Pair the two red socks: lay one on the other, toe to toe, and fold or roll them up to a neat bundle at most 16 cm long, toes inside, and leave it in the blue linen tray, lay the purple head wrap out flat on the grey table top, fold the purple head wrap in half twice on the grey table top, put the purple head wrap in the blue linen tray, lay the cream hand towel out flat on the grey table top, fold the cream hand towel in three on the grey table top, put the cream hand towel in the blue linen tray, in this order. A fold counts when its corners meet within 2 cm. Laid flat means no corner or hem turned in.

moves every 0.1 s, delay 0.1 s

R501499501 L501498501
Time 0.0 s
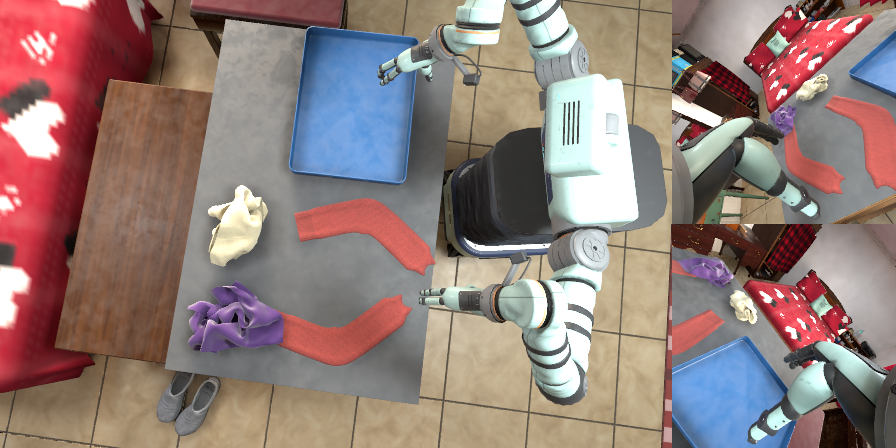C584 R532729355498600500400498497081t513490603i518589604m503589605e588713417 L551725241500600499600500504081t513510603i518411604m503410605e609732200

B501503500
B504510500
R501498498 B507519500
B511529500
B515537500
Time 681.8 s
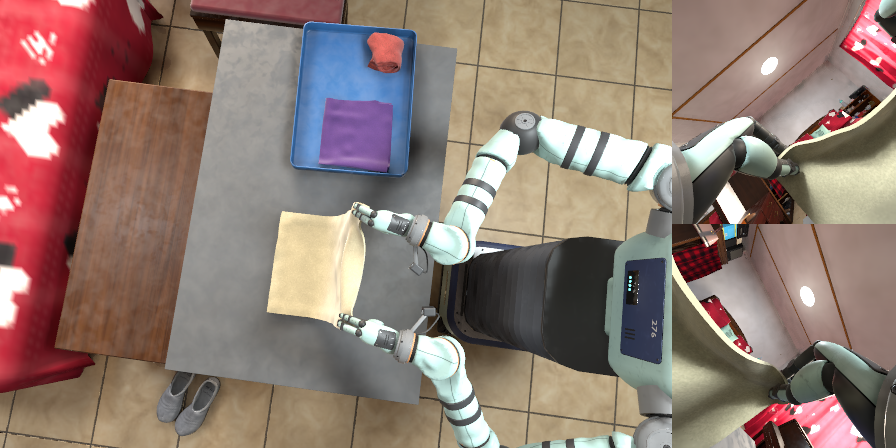C584 R507735287435564541435425514000t512531606i517544606m503544606e595729326 L501734229431567525567573488000t512469606i516455606m503457607e582744153

hold
R501501500e501512497 L501501500e502509505
R502507499e505537490 L502507500e506528513
R502516499e507557484 L502516500500500500500e508543519
R500523501500500500500e508564480 L500522500e509549521
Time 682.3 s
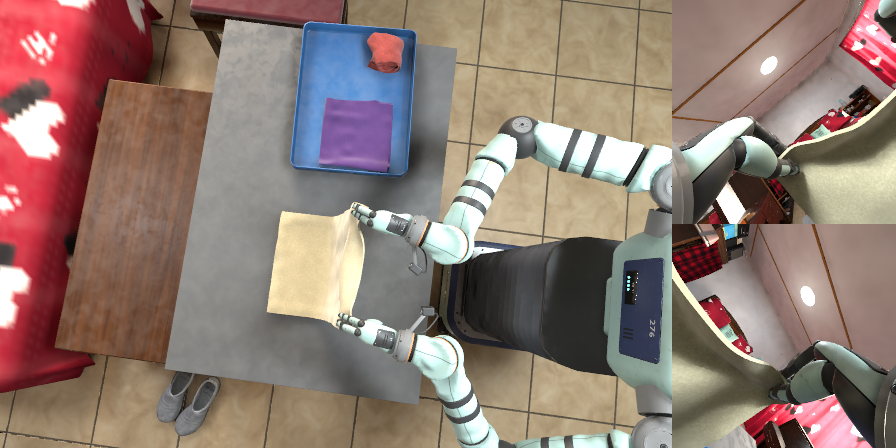C584 R507737286435564540435426514000t512531606i517544606m503544606e596737324 L501736229431568525567573487000t512469606i516455606m503457607e584750155

R499528501e509564477 L499527500e510549522
R500525500e507554478 L500525500e508543519
R502520500e505546480 L501520500e505537517
R503516500e503541481 L502515500e502533516
R502516500e503540479 L503516500e502533516
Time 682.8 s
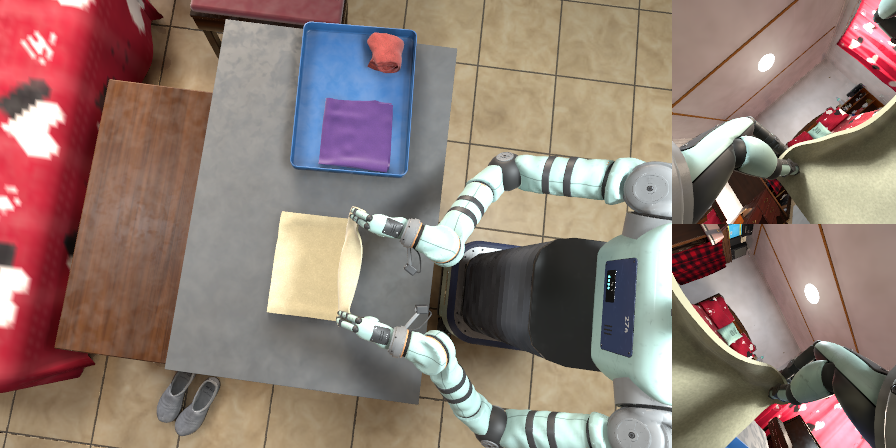C584 R506752287436565540434426514000t512531606i517544606m503544606e600769313 L500751229431568526567573487000t512469606i516455606m503457607e588775165

R501516499e504541474 L502517500e503534519
R502513500e503539470 L501513500e502533521
Re502531469 L502504500e500526522
R502498500e503516476 L503497500e501513517
hold
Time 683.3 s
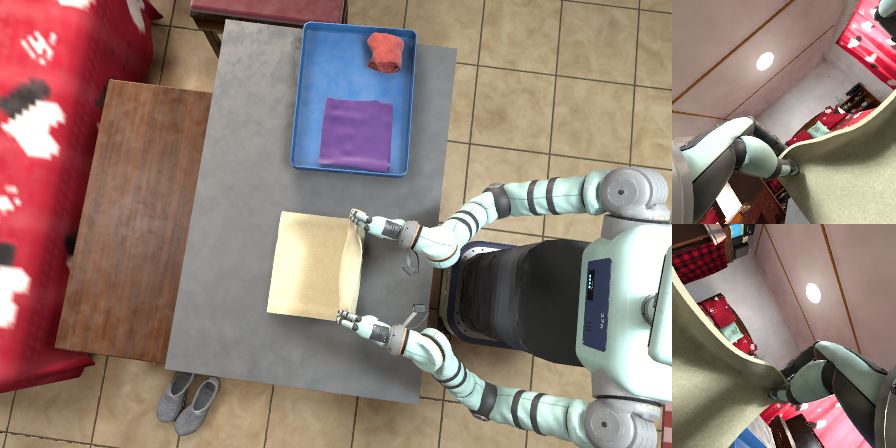C584 R506760287435565540434426514000t512531606i517544606m503544606e602790298 L500759229431568526567573487000t512469606i516455606m503457607e590793176

R503498500
hold
hold
hold
hold
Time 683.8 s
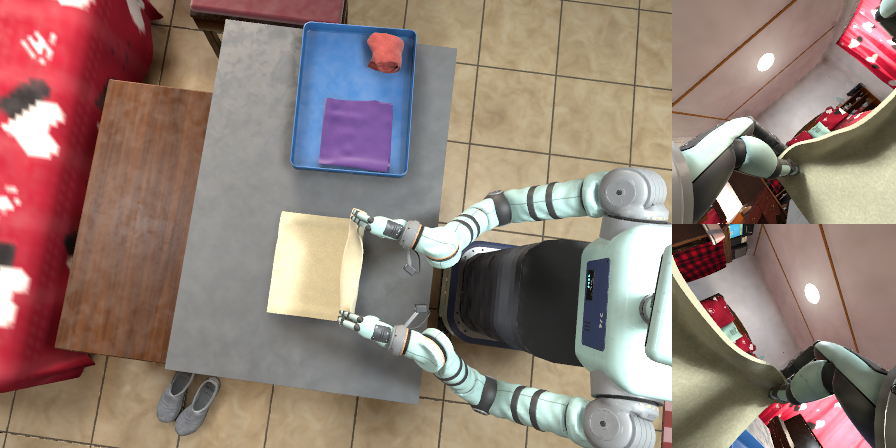C584 R507759287435564540435426514000t512531606i517544606m503544606e603791295 L501758229431568525567573488000t512469606i516455606m503457607e590793177

hold
hold
hold
hold
R507501499e502502505 L506502498e501501493
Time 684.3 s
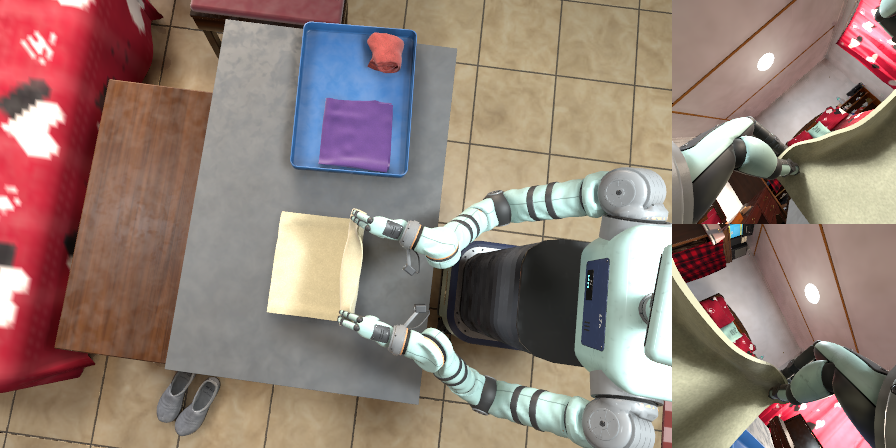C584 R507759287435564540435426514000t512531606i517544606m503544606e603791295 L501758229431568525567573488000t512469606i516455606m503457607e590794177

R513504498e505504510 L513505496500499500500e504503487
R519508497e509506512 L519507495499499499500
R524511497499500499500e512508512 L523509494499499498500
R525512497499500498500e513508511 L524511494
R524513497e512507511 L524513495500499499500
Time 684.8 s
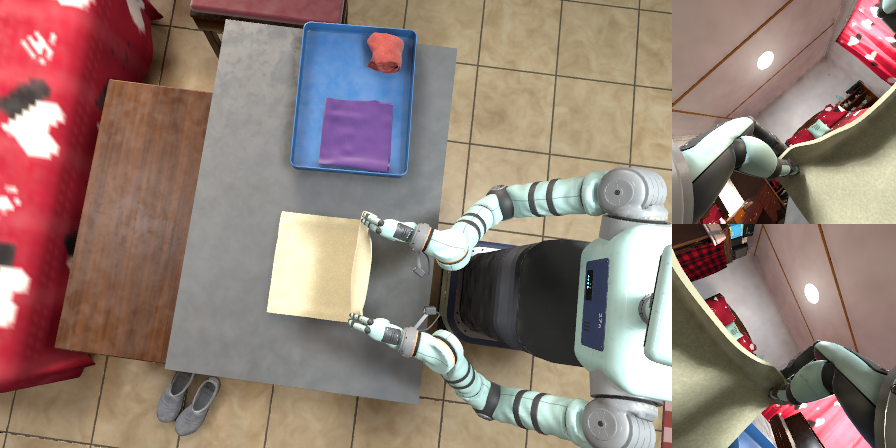C584 R515763285435565540434426514000t512531606i517544606m503544606e607794300 L508762226432569524568572488000t512469606i516455606m503457607e595797173

R523514497499500498500e512506513 L523514496499500498500
R523515497e512506512 L523515496499500498500
R522515497 L522516496
R522517497500501498500 L522517497500500499500
R521517497 L521517497500500498500
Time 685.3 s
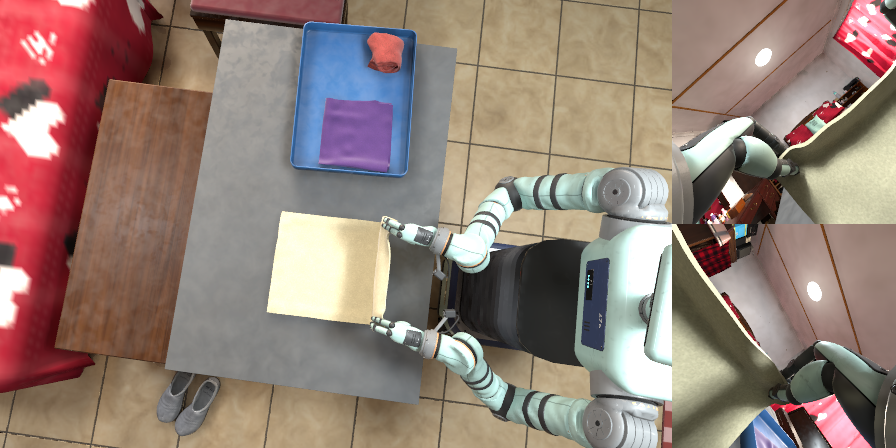C584 R527771284437567539433428515000t512531606i517544606m503544606e616799306 L521770224433571523570570488000t512469606i516455606m503457607e608804170

R521517497500500498500e519508504 L521517497
R521517498 L521517497499500499500
R521517498500500498500 L521517497499500498500e522504490
R521517498 L520517497
R521518497499500498500 L521517497500500499500
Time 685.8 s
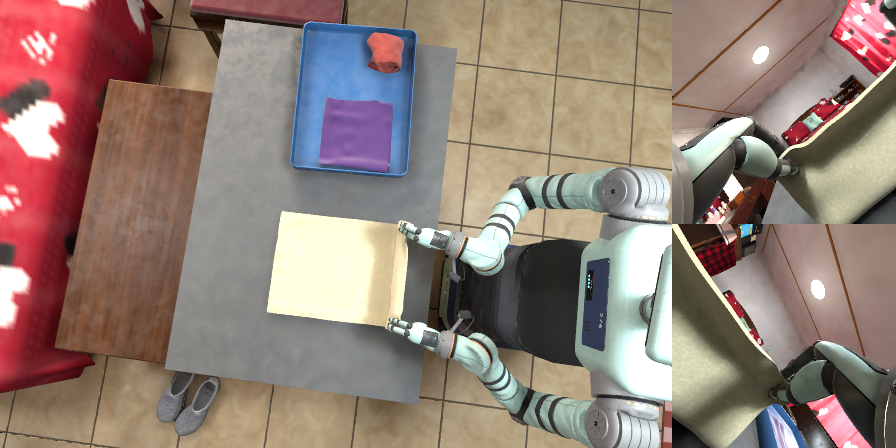C584 R539782282439569539430430515000t512531606i517544606m503544606e627804308 L533781222435573523572568488000t512469606i516455606m503457607e622807166

R521518497 L521518497500500498500
R521518497500501499500 L521518497
R521517497500501498500 L521518497500500498500
R520517497500500498500 L521518497
R519517498 L519516498499500499500e526499497
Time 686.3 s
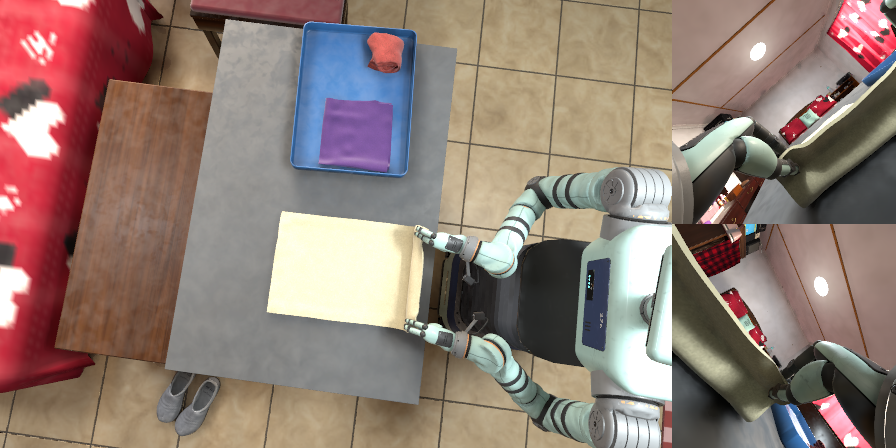C584 R550792281441571539429432516000t512531606i517544606m503544606e640807309 L544791221437574523574566488000t512469606i516455606m503457607e637809162

R518515498499500499500 L517514498499500499500
R513511498 L512511498500500499500
R508507499500500499500 L508507499
R504503500 L505503499500500499500
hold
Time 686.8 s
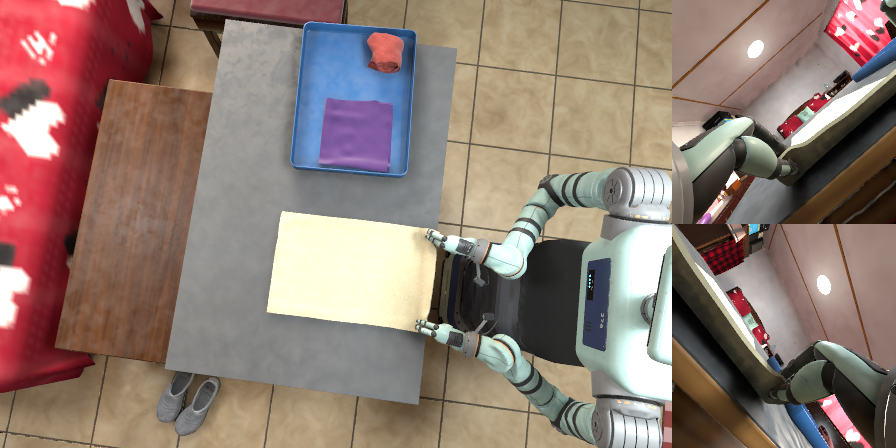C584 R558800280442572538427433516000t512531606i517544606m503544606e649808310 L552799220438575522575565487000t512469606i516455606m503457607e648808161

hold
R501499500
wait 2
L500499500
R500499500
hold
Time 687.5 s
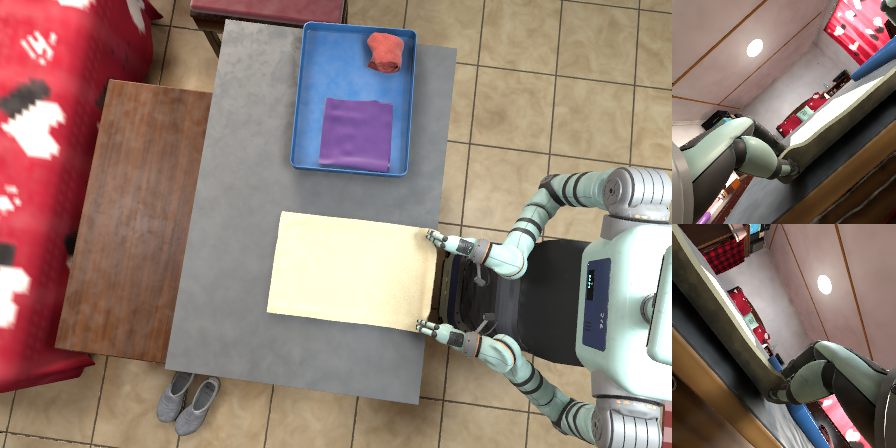C584 R558801280442572538427433516000t512531606i517544606m503544606e649808310 L552799220439576522575564487000t512469606i516455606m503457607e648808161

hold
hold
R506502500499498499500 L506501500
R510505499497496499500 L510503500499500500500
R509502500495495500500 L508500500498498500500
R505498501495495500500 L505497500497496499500e500501505
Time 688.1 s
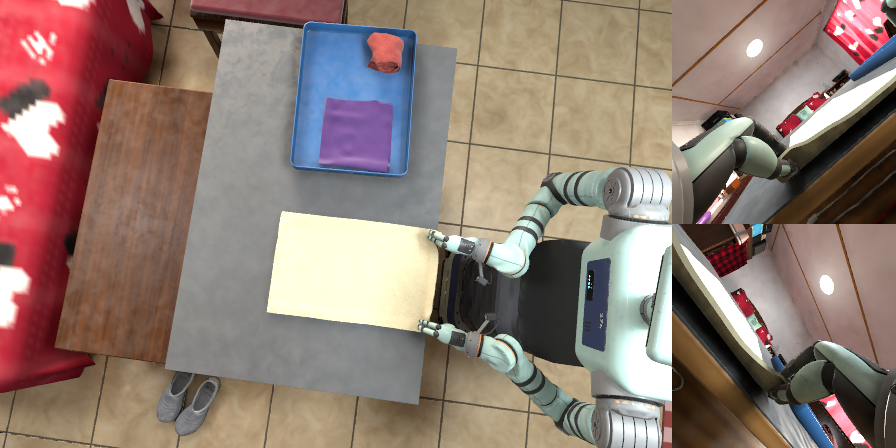C584 R560802279442574535426434515000t512531606i517544606m503544606e651808312 L554800220439576522575564487000t512469606i516455606m503457607e651807161

hold
hold
hold
hold
R501498500
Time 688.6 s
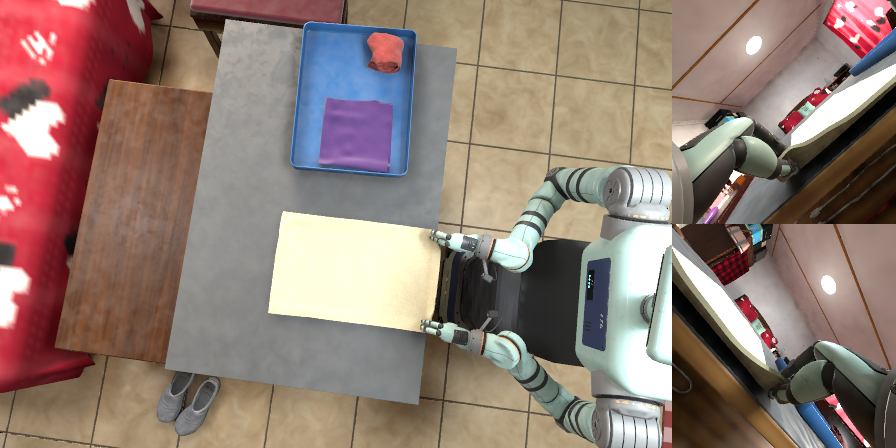C584 R561802279441575529425435515000t512531606i517544606m503543606e653807315 L555800220439577518577563488000t512469606i516455606m503457607e651808162

Rt501518494 Lt502482494i501512496m501508496
Rt500504499i501502500m500506501 Lt501495499i502499500m500495500
Rt500478502i501527503m499529503 Lt500522501i502474502m500471502
R501498499t500460498i501539500m500539501 Lt499539498i500462500m500456499
Rt501460497i500541497m500538498 L501499500t499541497i499461497m501464498
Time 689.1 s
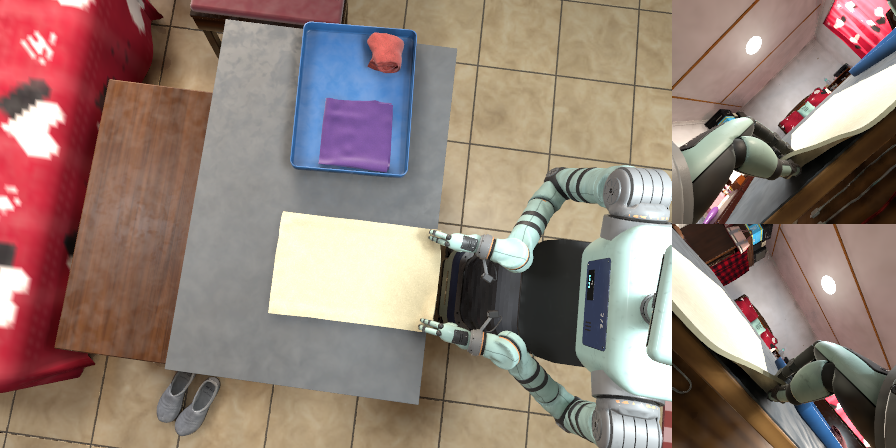C584 R561802279441575529425435515022t512523607i518555608m503559609e653807315 L555800220439577518577563488021t513476607i519443608m503442609e651808162

Li499476496
R501499499499500500500t500489497m500511497 Lt500511497m500491497
Ri500504499 L501499499
R501498499 Lm500497499
hold
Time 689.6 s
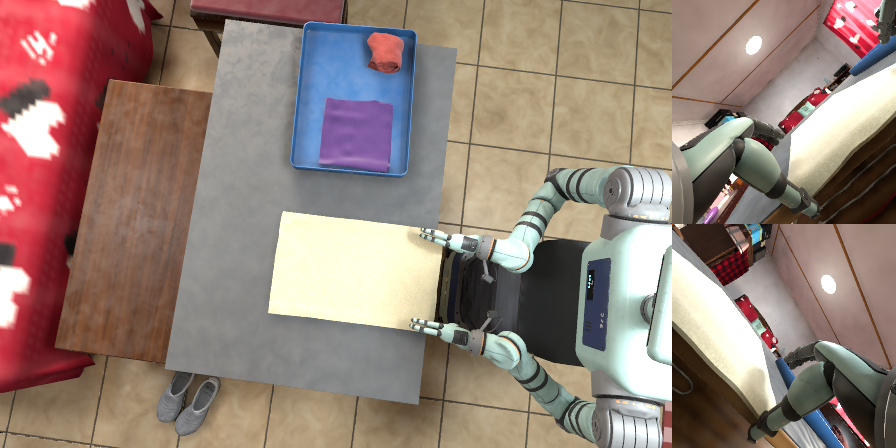C584 R561802279441575528425435515081t513490603i518589604m503589605e653807315 L555800220439577518577563488081t512510603i518412604m503411605e651808162

hold
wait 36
R502491500499498500500 L501491500499499500500e493501500
R502482500497496500500 L500482501499498500500e485503502
R500475500495494499500 L498475503498497499500e479504509
R496472501493492497500 L494473504497497496500e469504515
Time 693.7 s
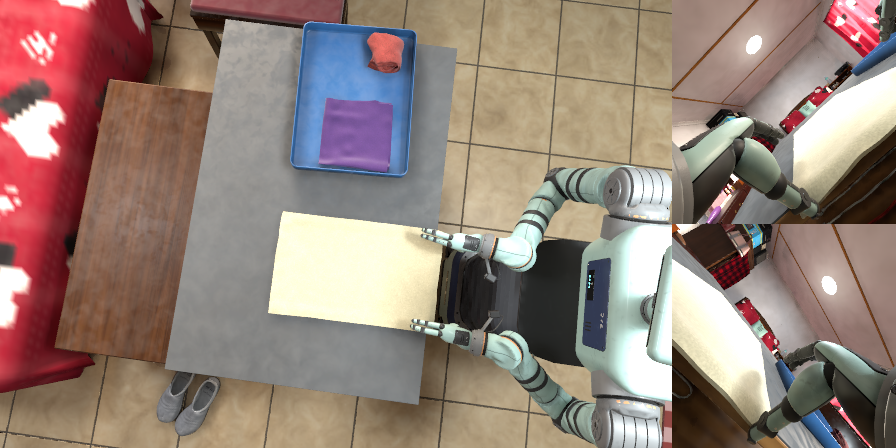C584 R561798278440576525425436514081t513489603i518589604m503590605e652807315 L555796220439577516577563489081t512510603i518411604m504411605e648808162

R485477502493493493500 L484478505497498492500e456503519
R473486502493495489500 L475486506497499488500e447500522
R468491503493496488500 L470491507498499487500e445495521
R468493502494497488500e461495485 L468493506498500487500e448490517
R468495502496498488500e457489494 L469494506498500487500e451487513
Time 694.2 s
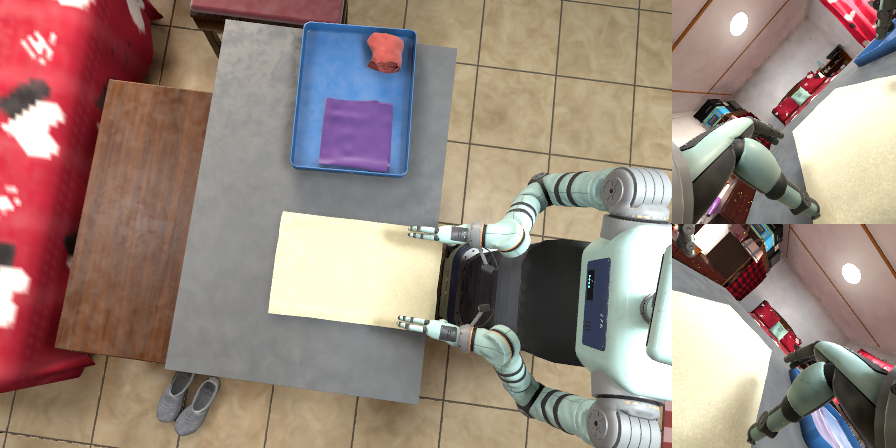C584 R551790279451587508414451513081t513489603i518589604m503590605e638807310 L544788223452587510587549489081t512510603i518411604m504411605e623808172

R468497503497499488500e456484504 L469495506498500488500e452483509
R467498504498500489500e459481506 L468498506497500489500e455480503
R467500504498500490500 L468500506498500490500e457478499
R467502504499500490500 L468502505498500490500e460476496
R468503503499500490500 L468504504498500490500e465476499
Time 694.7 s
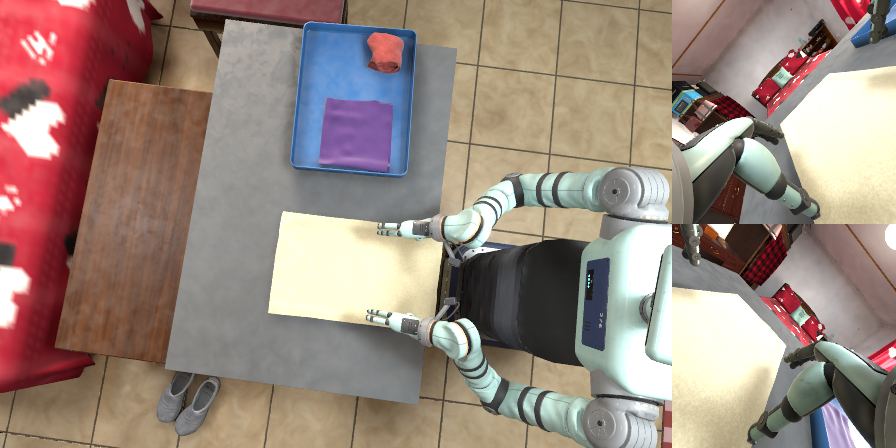C584 R533790280472596502405472513081t513489603i518589604m503590605e616799308 L526788226474596506595527487081t512510603i518411604m504411605e598799175

R468505503498501491500 L468505505499499491500
R469507504499501492500 L469507505499499491500
R470510504499500492500 L470510505499500491500
R473513503499500493500 L473514505499501493500
R482519502499500495500 L483519503499500496500
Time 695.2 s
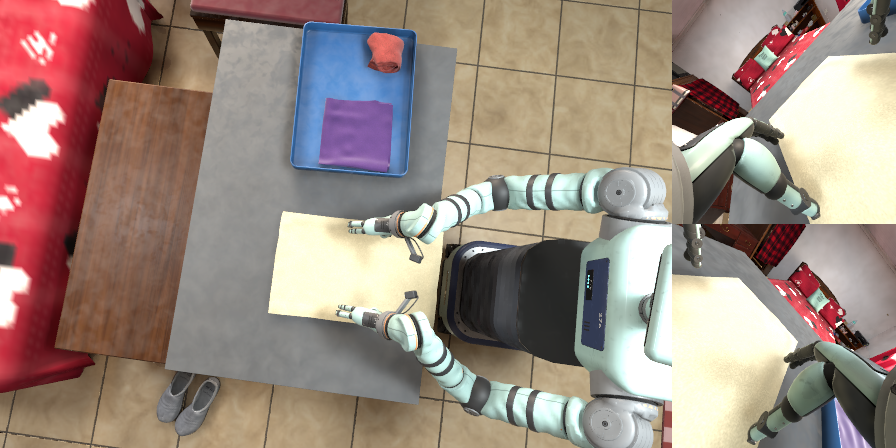C584 R515795282491600499401491514081t513489603i518589604m503590605e601788305 L508792229493600502599507487081t512510603i518411604m504411605e582787179

R492523501 L493523501
R499519501 L499519500500500500500
R501512501e502501506 L501512500
L501506499
R501501500
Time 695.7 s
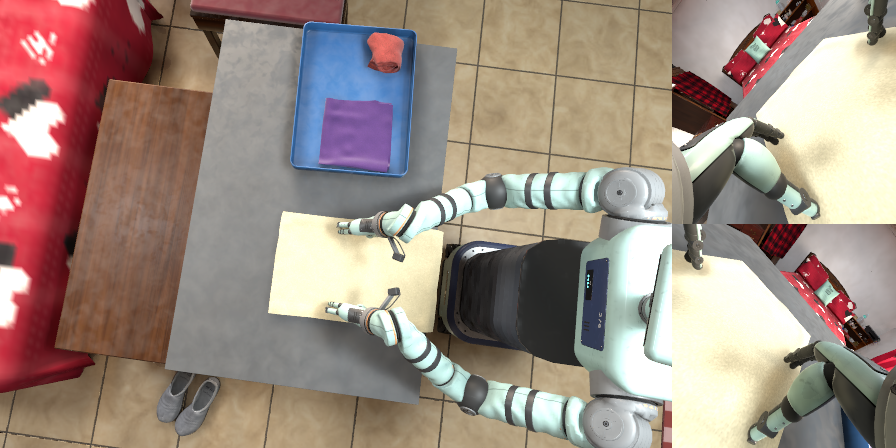C584 R510806282496600499401496514081t513489603i518589604m503590605e599787306 L503803230498600501599502487081t512510603i518411604m504411605e581785179

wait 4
Lt500501500
hold
hold
R499499500 L501499500
R497499501 L501500500
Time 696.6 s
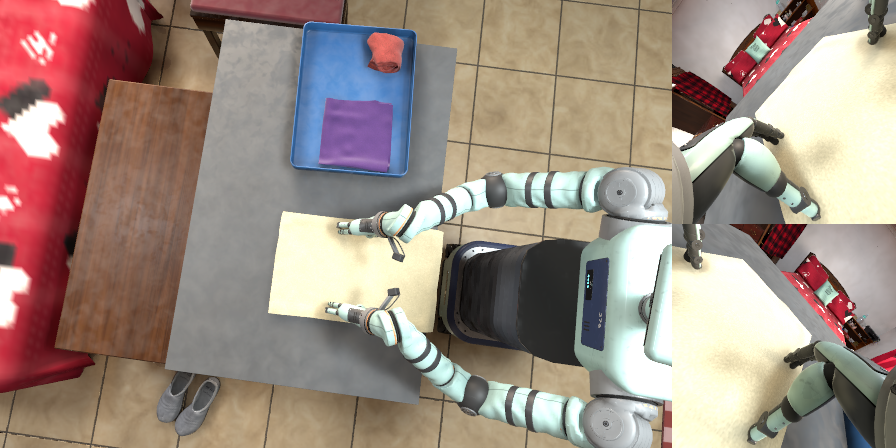C584 R510806282495600499401496514081t513489603i518589604m503590605e600787307 L503804229497600501599503487081t513511603i518411604m504411605e581786179

R495499501 L498500501
R492500501 L495500501t501500500
R491500501 L493500501m500499500
R491500502 L492500501
R492499502 L491499501t500498500
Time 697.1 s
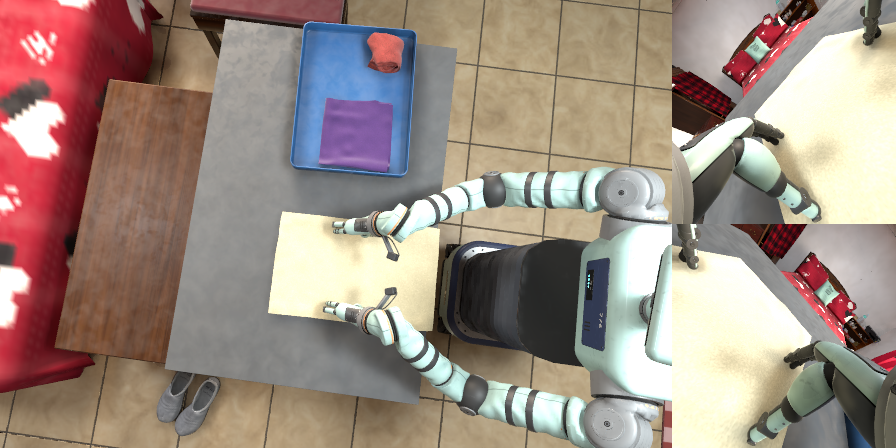C584 R506807283496600499401496514081t513488603i518589604m503589605e597784306 L501804230498600501599503487081t513512603i518411604m504411605e580784180

R493499501t500502501m501501501 L490499501500501501500
R494500501 L491500501m500498500
R495499501 L493499501t500498501
R496499501t501503501 L495499501
L496500500t500497501
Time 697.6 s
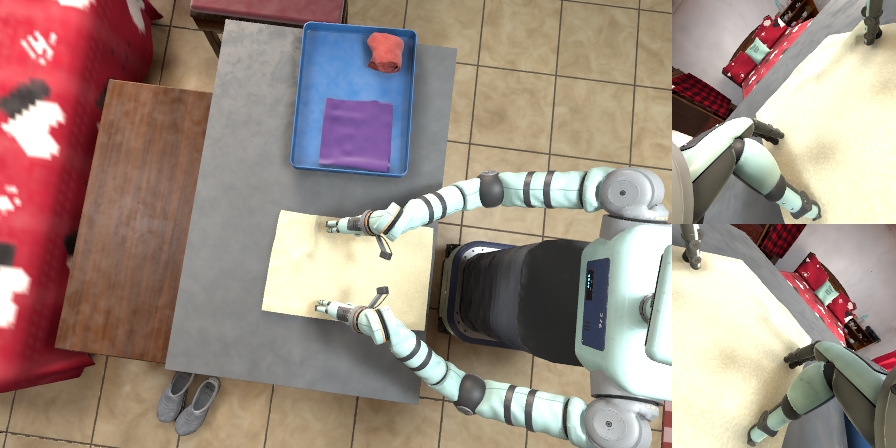C584 R502806283495600499401496514081t512489603i518589604m504590606e594782306 L496804231497600501599503486081t513511602i518411604m504410605e577781181

R499500500 L498499500t500496501
Rm499500499 Lt500495501
hold
hold
Lt500496500
hold
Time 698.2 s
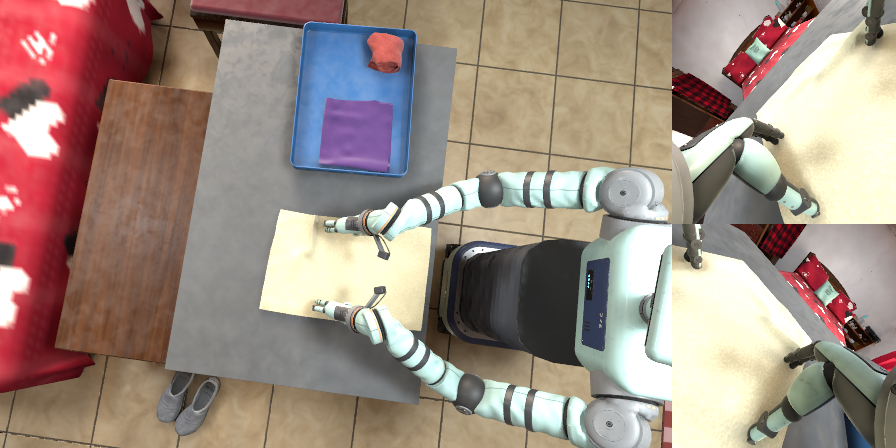C584 R501807283495600499401496514081t513489603i518589604m504590605e594781306 L495804231497600501599503486081t513509603i518411604m504410605e576780182

hold
hold
Lt501499500m499500500
Rt500503501
hold
hold
Rm500501501
Lm500501500
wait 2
Lm501500500
hold
Rm500500499
hold
Lm500501500
hold
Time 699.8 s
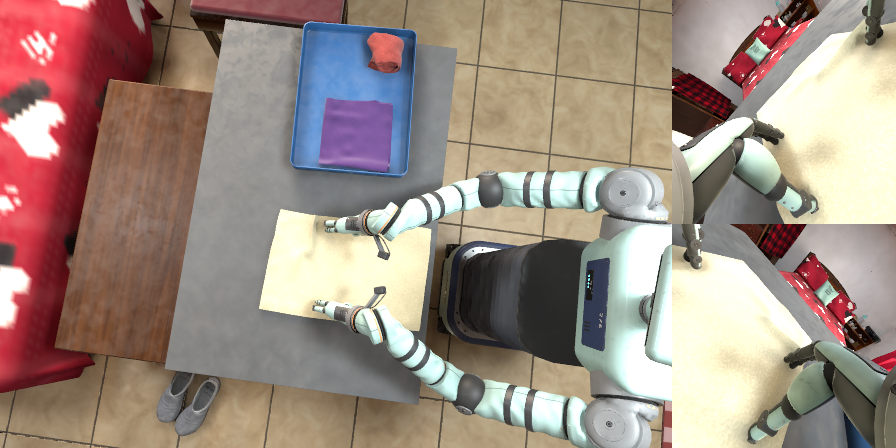C584 R501807283496600499401496514081t513489603i518589604m503590605e594781306 L495804231497600501599503486081t513507603i518411604m504410605e576780181

hold
hold
hold
Rm500499501
hold
hold
hold
hold
Lm500499500
hold
hold
hold
Rm500499500
hold
hold
Lm499500500
hold
hold
hold
Lm501500500
hold
hold
hold
Lm500501500
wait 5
Rt501503501
hold
hold
hold
Lm500500501
hold
hold
hold
hold
Lm500500499
hold
hold
Lm499499500
hold
hold
R501493500501501501500 L501494500
R501487499501501502500 L500488500500499501500
